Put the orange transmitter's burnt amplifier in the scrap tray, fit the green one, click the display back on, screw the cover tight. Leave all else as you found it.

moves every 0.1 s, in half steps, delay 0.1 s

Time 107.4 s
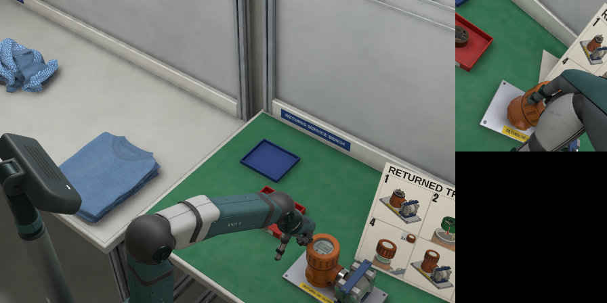C545 R519852511483598487579521558062t515491624i521592628m506544574e443760450

R549502494502510501500i493517492
R543500480500510500500i491508495
R537500470501510498500i491501498
R532500464501512498500i491495501
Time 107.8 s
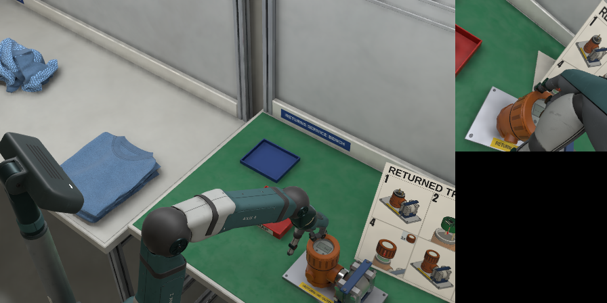C545 R528853514482598488581522555074t515491624i521617619m506544574e449761455

R521500456500512500500i494491503
R510500450500512500500i494486505
R495500446500512500500i496483506
R480500450500510500500i499480508
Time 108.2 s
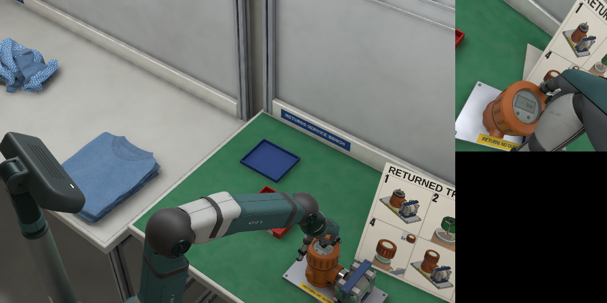C545 R533853507482598490584521550075t515491624i513618617m506544574e450761454

R466502462i502479507
R454504478499498502500i502480506
R447504498498494503500i503484504
R445506517498490503500i504490502
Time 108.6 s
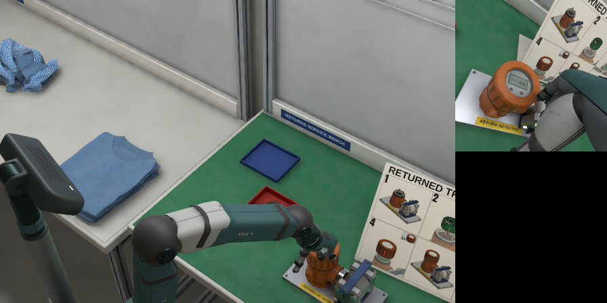C545 R529852498483598492587519545066t515491624i510600625m506544574e443760449

R454508531498488503500i502500499
R465506534499486502500i502509498
R476504539499488502500i503514497
R484504545499488502500i503517496
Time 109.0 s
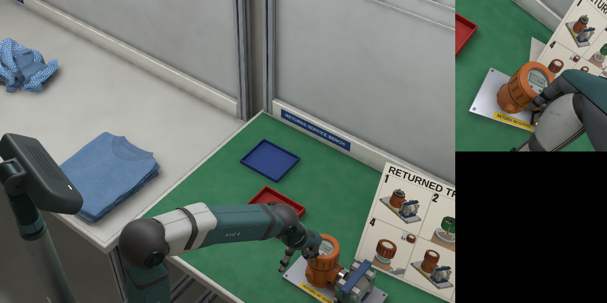C545 R520853501483598489584520551059t515491624i513585628m506544574e438759447

R497504550499490502500i503521494
R513502550500492500500i503525493
R529504542i501528491
R543504530502502501500i501530489
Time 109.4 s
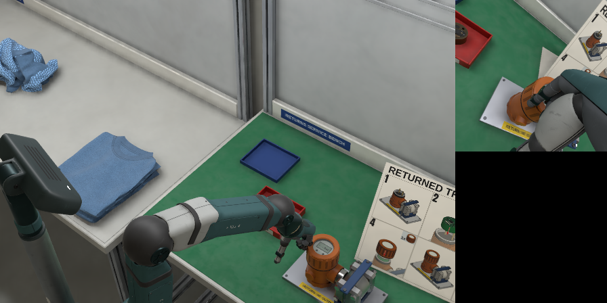C545 R519853509483598487579521557060t515491624i519587629m506544574e441760449

R550504513502506501500i497523490
R549502494502510501500i494513493
R548500499i493506496
R554500521501504498500i491503497
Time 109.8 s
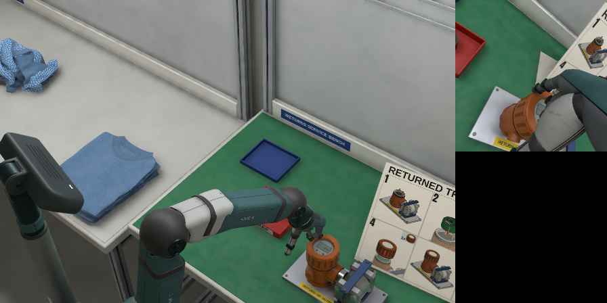C545 R526853514482598488580522556072t515491624i524612621m506544574e448761454

R551502528502498494500i493500498
R535506516502492487500i497494502
R517508498504488481500i499492503
R509510484505488476500i501494502
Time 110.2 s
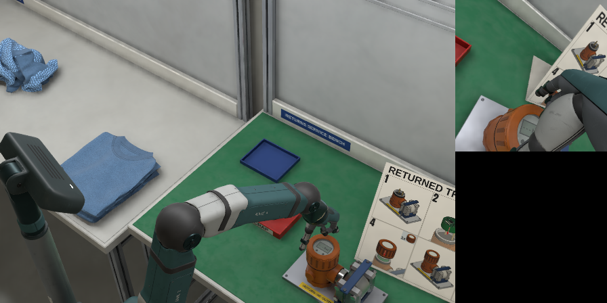C545 R535854518486598488580518557071t515491624i514609622m506544574e455762458

R504510481505488476500i501498501
R498510479504488475500
R494508481502490481500
R497504488
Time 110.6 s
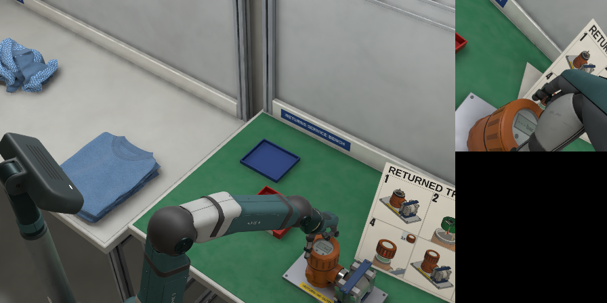C545 R537856515503600491576503565067t515491624i515601625m506544574e450761455

hold
R503500500500500500500
R500500500
R500500500t500515501i500488501
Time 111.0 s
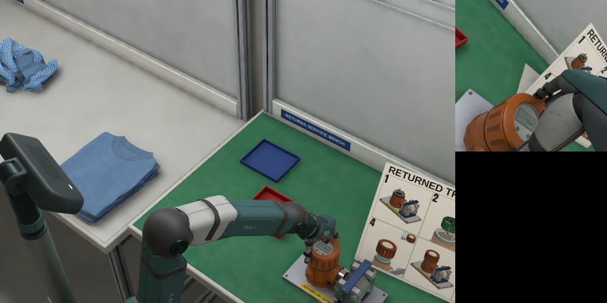C545 R537856513508599491575500567068t515491624i515602625m506544574e449761454

hold
Rt500513500i500489500
Rt500503501i500496501
Rt500517501i500482502m500500498
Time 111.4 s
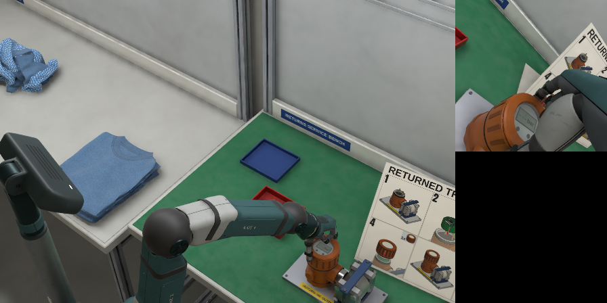C545 R537856513508599491575500567055t516500624i515596625m506544574e449761454

Rt501531500i502468501m500500497
R500500500502504501500t501535498i502464499m500500497
R501500498506512505500t501536497i502464498m500500497
R502500497510516507500m500500497
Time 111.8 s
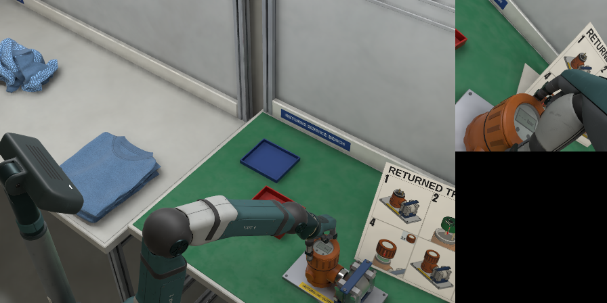C545 R537856514507599492576500565053t515501625i516594626m506544571e449761454

R502500497510520507500m500500497
R504500495511520508500t505535497m500500497
R505502494511520508500t508535497m500500497
R505502494510520507500
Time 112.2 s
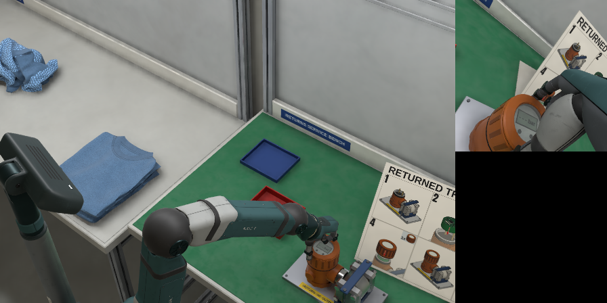C545 R537856514501600499584500555053t510501625i517594626m506544567e449761454

R505500494510520507500t509535497m500500497
R503500492510518507500
R503502492506514505500t510535497i499464497m500501498
R502502494505510504500
